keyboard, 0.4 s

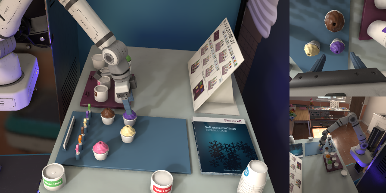R -12 756 1019, 26 97 0, 4 -1 100, 74. Camera 853, 3 57 82, 100 -6 0

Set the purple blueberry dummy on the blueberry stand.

> f7
